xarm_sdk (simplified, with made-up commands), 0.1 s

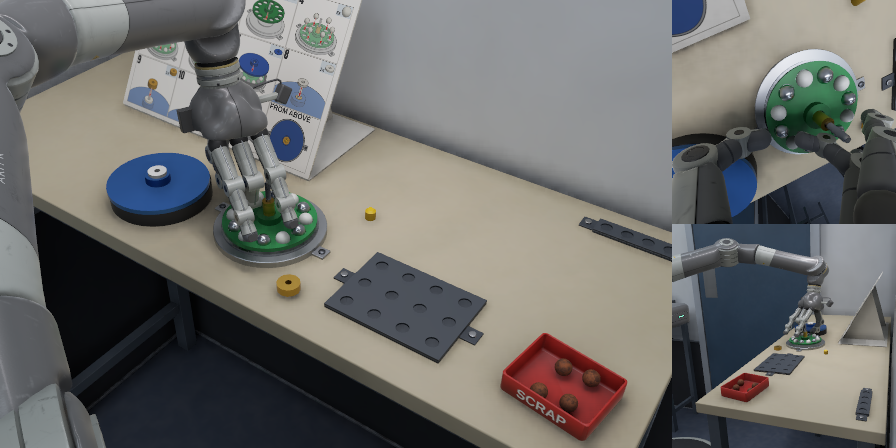R 625 336 35, -10 -20 -98, -42 -88 22, 28, tips 0 -28 159, 30 106 171, 0 23 161, -30 107 170. Camera -36 -309 701, 64 46 -61, 58 -81 0
arm.set_servo_cartesian([625.2, 336.4, 34.8, 167.2, 0.2, -25.5])
arm.set_gripper_position(155)
arm.move_thumb(0.0, -27.8, 158.7)
arm.move_index(30.3, 106.3, 170.9)
arm.move_middle(0.0, 23.3, 160.5)
arm.move_ring(-30.3, 107.1, 170.2)

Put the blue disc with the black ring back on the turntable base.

arm.set_servo_cartesian([616.1, 342.7, 48.8, 167.6, -0.1, -15.3])
arm.set_gripper_position(174)
arm.move_thumb(0.0, -28.9, 157.9)
arm.move_index(30.3, 122.2, 159.3)
arm.move_middle(0.0, 24.4, 160.5)
arm.move_ring(-30.3, 121.0, 159.9)
